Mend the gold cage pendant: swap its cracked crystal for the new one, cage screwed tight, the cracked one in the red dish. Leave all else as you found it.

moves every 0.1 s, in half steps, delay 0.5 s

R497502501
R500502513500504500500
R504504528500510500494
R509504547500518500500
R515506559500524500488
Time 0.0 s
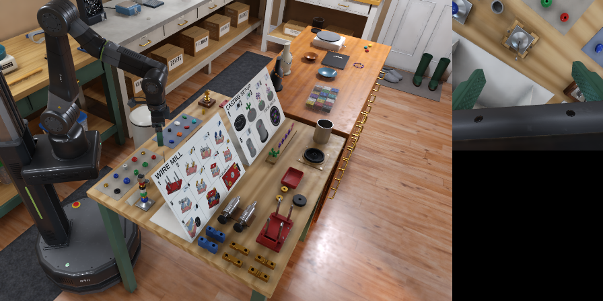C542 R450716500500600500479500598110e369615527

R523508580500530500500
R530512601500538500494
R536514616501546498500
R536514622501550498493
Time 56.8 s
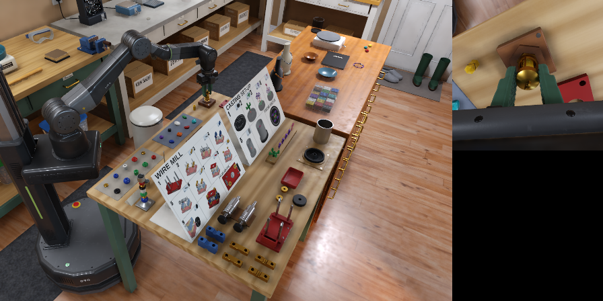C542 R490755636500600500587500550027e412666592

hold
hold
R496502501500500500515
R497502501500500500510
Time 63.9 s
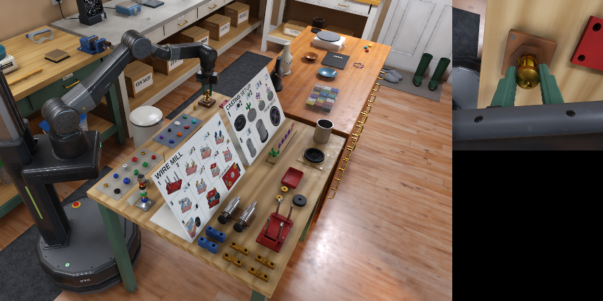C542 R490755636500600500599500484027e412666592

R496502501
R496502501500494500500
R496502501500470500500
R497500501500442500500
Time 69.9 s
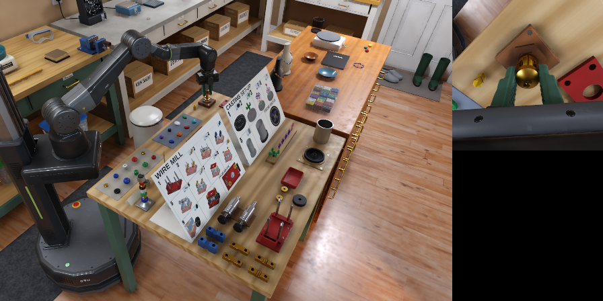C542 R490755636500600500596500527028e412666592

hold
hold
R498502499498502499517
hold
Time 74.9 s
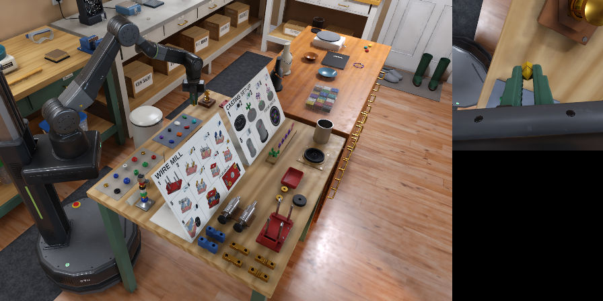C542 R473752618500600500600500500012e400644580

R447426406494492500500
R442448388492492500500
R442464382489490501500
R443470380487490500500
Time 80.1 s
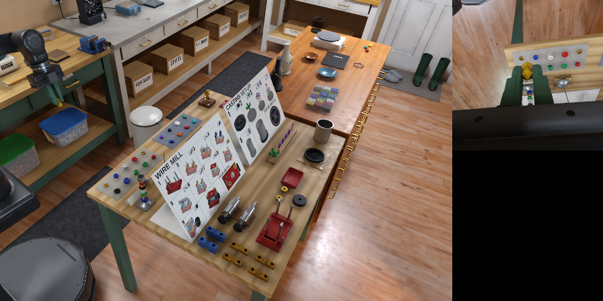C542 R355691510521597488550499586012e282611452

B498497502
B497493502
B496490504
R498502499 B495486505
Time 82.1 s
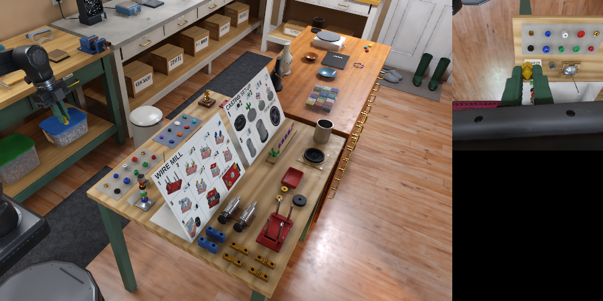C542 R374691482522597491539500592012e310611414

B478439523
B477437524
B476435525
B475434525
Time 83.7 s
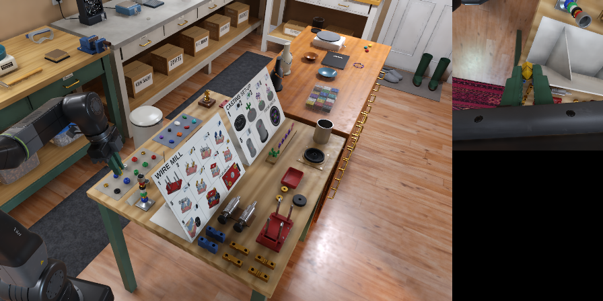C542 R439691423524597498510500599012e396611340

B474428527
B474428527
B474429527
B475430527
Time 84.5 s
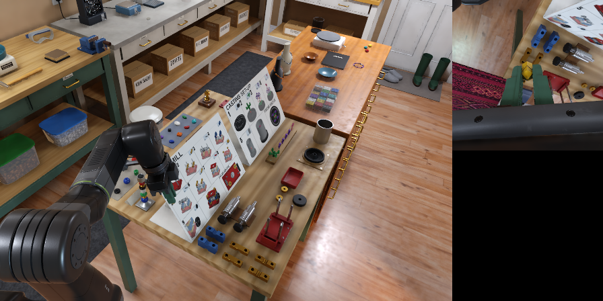C542 R479691400524597502495500600012e447611312

B477437524
B477439523
B478441523
B479443522
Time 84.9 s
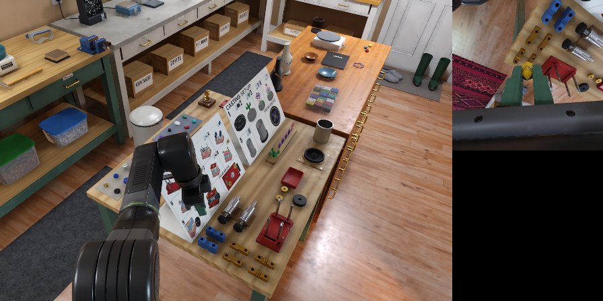C542 R504691389524597504486500599012e483611299

B480445521
B480447520
B481450519
B482452518
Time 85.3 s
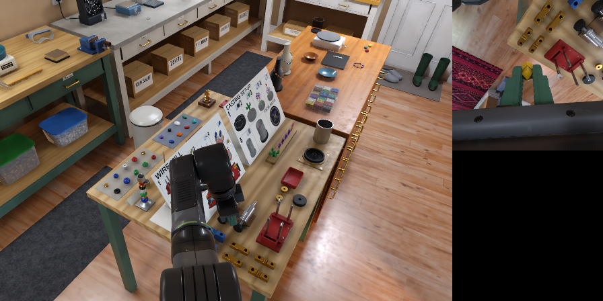C542 R524691383524597505479500598012e509611291

B483455518
B484458517
B486461515
B487463514
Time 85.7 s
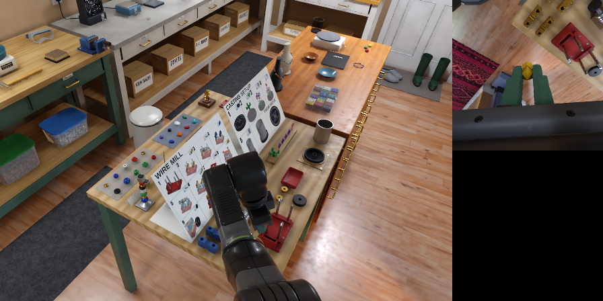C542 R542691378523597507473500596012e533611285

B487466513
B488469512
B489472510
B491476509
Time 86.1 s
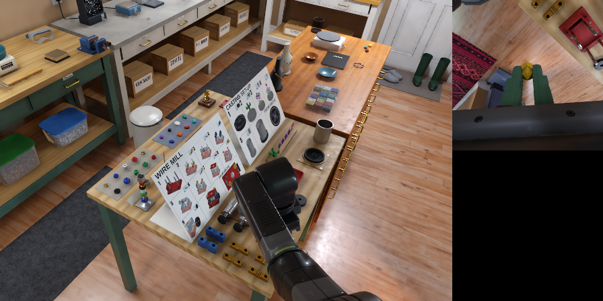C542 R556691375523597508468500595012e552611282

B492479508
B493482507
B494485506
B496489504
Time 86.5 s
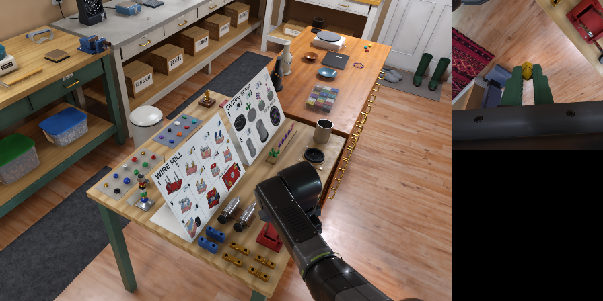C542 R567691374523597509465500594012e566611281

B497493503
B498496502
hold
hold
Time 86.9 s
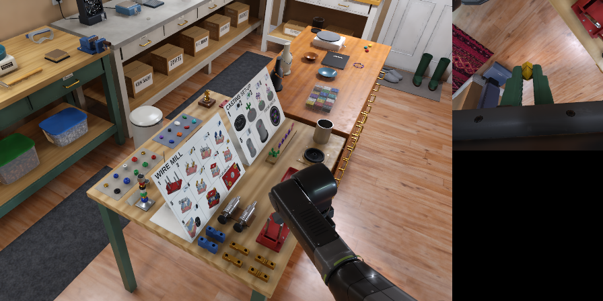C542 R573691373522597509463500593012e574611280

hold
B500498501
B502491507
B504480515
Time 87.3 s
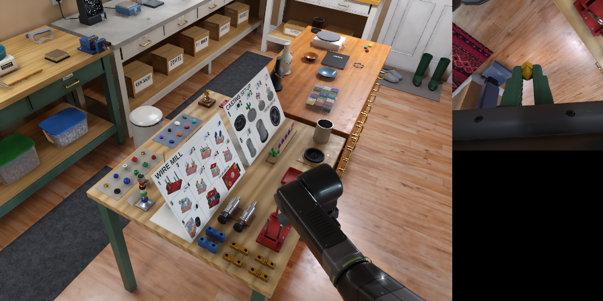C542 R575691373522597509462500593012e577611280

B507468524
B509458531
B511449538
B513442543
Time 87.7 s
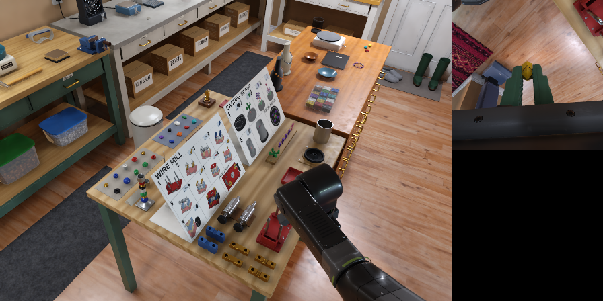C542 R575691373522597510462500592012e578611280

B514438547
B514436548
B514436548
B514439546
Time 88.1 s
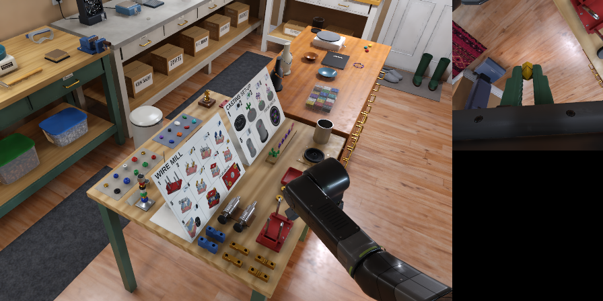C542 R580691380522597511455500589012e587611286

B513444542
B511451537
B509459531
B507469523
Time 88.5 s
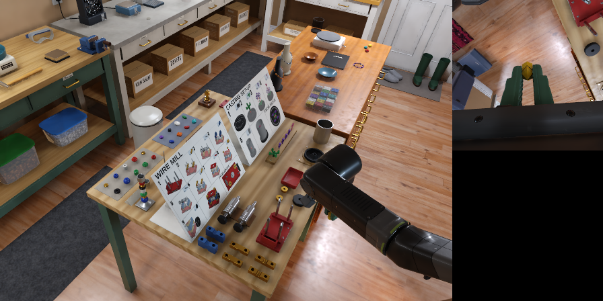C542 R590691395520597514442500581012e614611305

B504481514
hold
hold
hold
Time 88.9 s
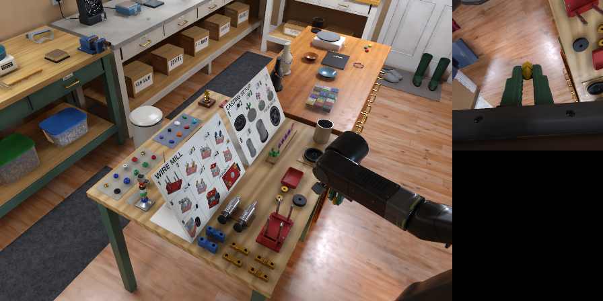C542 R595691408518597516433500574012e629611321

hold
hold
hold
hold
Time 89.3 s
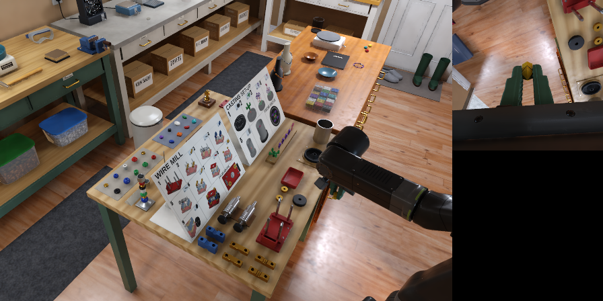C542 R596691410517597517431500572012e632611324

R498508514
R496518532497500501500
R496528553497500503500
R496536568497500503500
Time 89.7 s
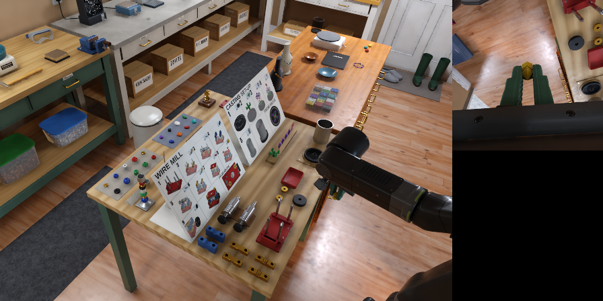C542 R596691410517597517431500572012e632611324

R492548586496500505500
R490556600496500507500
R492560606496500507500
R497558606496500505500
R496556608496500505500
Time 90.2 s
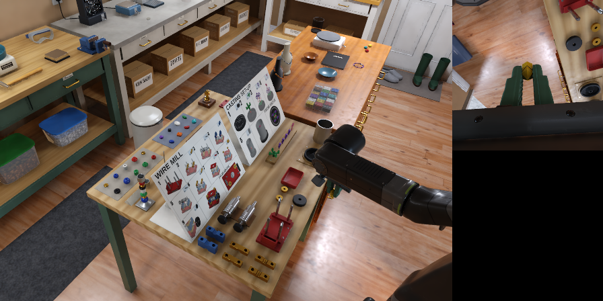C542 R595695418516598515431500572012e624611333

R492554608496500507500
R492554608496500507500
R494552607496500507500
R494552607496500507500
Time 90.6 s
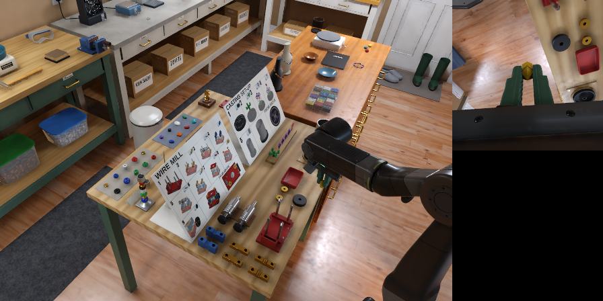C542 R593708440512599511431500573012e612615355

R494554607496500507500
R493556603496498505500
R493556596496498505500
R492552579496500505500
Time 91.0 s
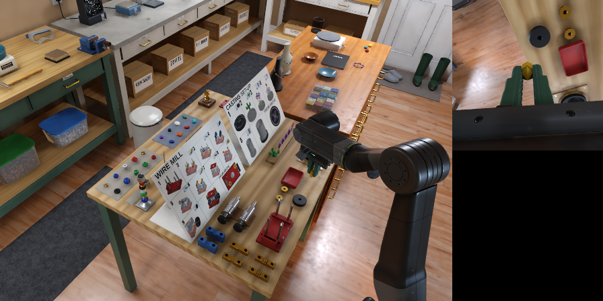C542 R592720463507600506431500573012e605625380

R494550559
R496544539499500502500
R499544523
R500544508501500503500
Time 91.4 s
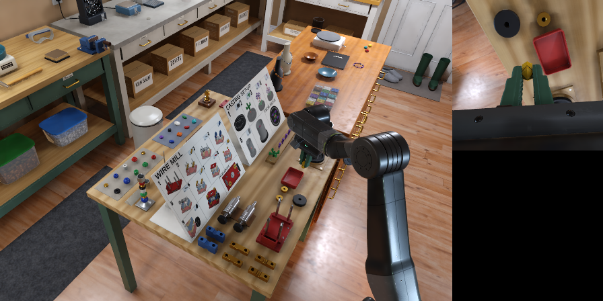C542 R591732486503600502431501572012e601641402

R498546499
R497540495
R497532495
R499518496
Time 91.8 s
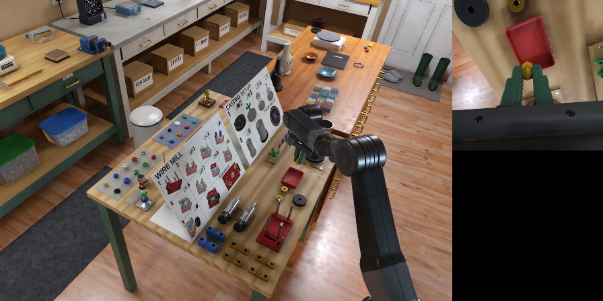C542 R590743498501600500431501572012e600653412

hold
hold
hold
hold
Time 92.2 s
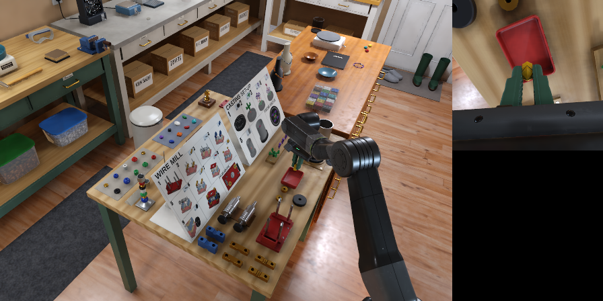C542 R590752499500600500431500572012e599656414

hold
R501494498
hold
hold
hold
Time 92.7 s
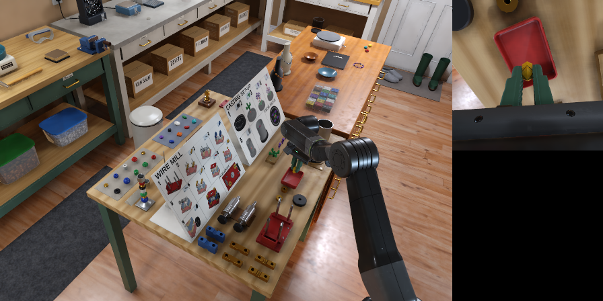C542 R590754499500600500431500572012e599656414

R498518499
R498536499
R499544497
R499536496
R499526497500500500500
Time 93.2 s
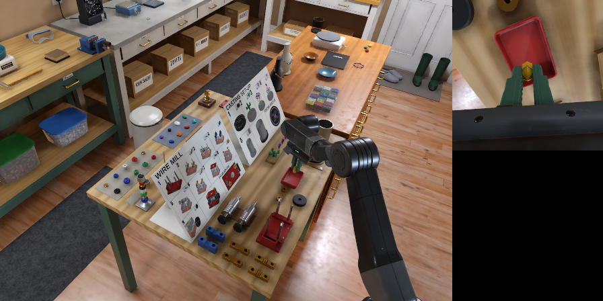C542 R590753499500600500431500572012e599656414

R499516497500500500514
R501508498
hold
hold
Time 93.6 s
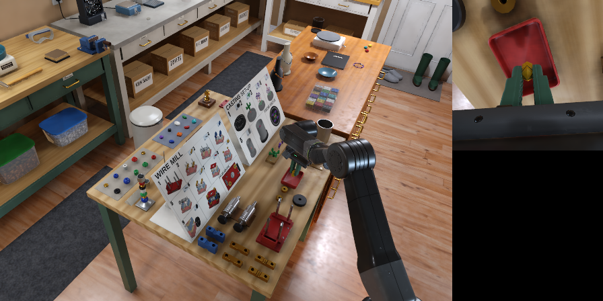C542 R590762499500600500431500572012e599660417

hold
hold
hold
hold
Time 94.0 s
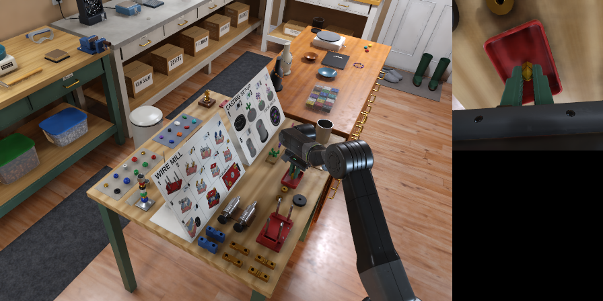C542 R590764499500600500431500572024e598661418

R499472496
R498444493500500500508
R503422484
R509414471500500500528
R515410450
R518414436500500500515
R517426438
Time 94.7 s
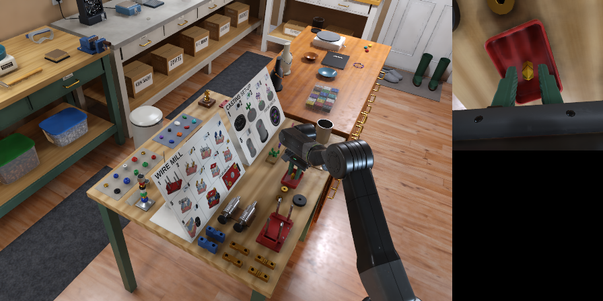C542 R590761499500600500431500572026e599658416

R511442451498500499504
R506464468
R503478482
hold
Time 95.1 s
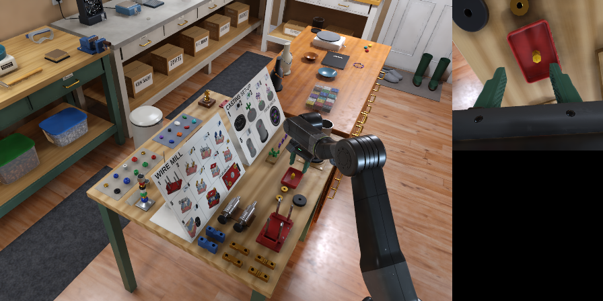C542 R592743491500600500431499572064e602644405

R501496496
hold
hold
hold
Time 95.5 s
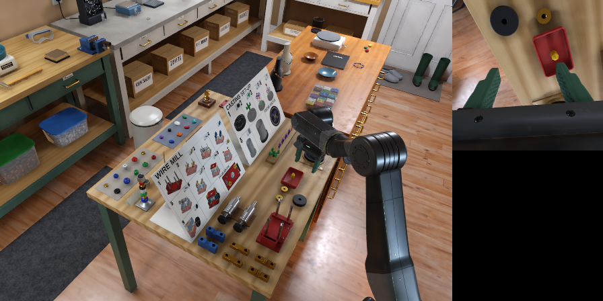C542 R594732483500600500431500572070e604637398

hold
hold
hold
hold
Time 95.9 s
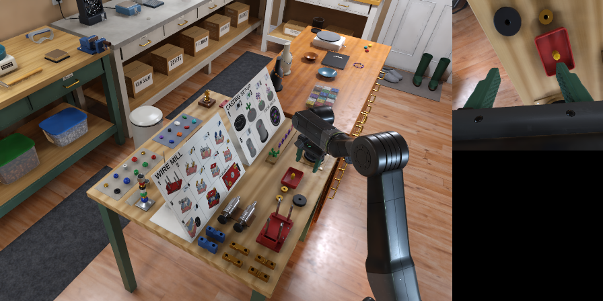C542 R594732482500600500431500572070e604637397

hold
hold
hold
hold
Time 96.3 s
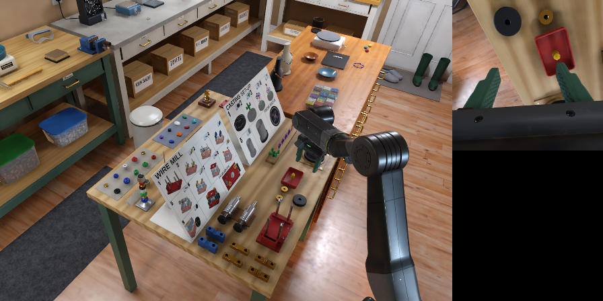C542 R594732482500600500431500572070e604637397

hold
hold
hold
hold
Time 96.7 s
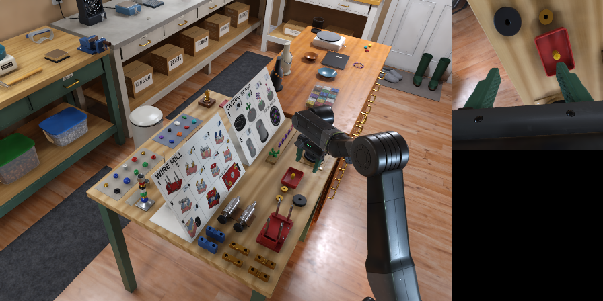C542 R594732482500600500431500572070e604637397

done
